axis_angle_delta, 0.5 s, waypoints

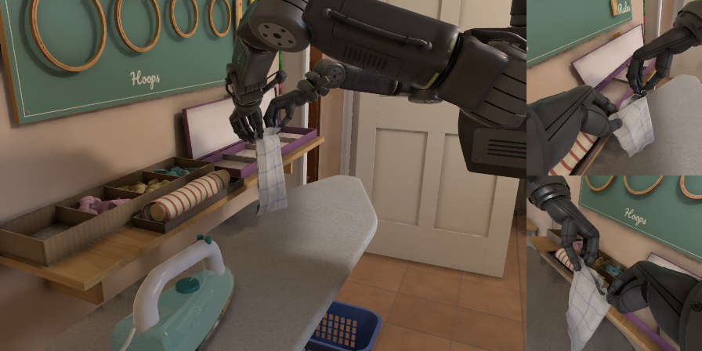R 585 -102 1124, 4 42 -91, 92 34 20, 0, tips 14 38 102, 16 50 105, 3 49 105, -10 44 102, -24 45 92. L 584 -15 1126, -21 -38 -90, -88 48 0, 0, tips 13 -37 102, 17 -49 106, 3 -48 105, -11 -42 102, -23 -45 92. Base. Camera 37 911 1366, 48 -82 -30, -87 -50 0

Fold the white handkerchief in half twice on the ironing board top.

right position: 0.0 0.0 0.0; thumb: 0.1 1.3 -0.6; index: 0.0 -1.1 -0.4; middle: 0.1 -0.4 -0.2; ring: 0.0 0.0 0.0; little: 0.0 0.0 0.0
left position: 0.0 0.0 0.0; rotation: -0.47 -0.31 0.82 0.2; thumb: 0.2 -1.5 -0.7; index: 0.0 1.2 -0.5; middle: 0.1 0.5 -0.2; ring: 0.0 0.0 0.0; little: 0.0 0.0 0.0
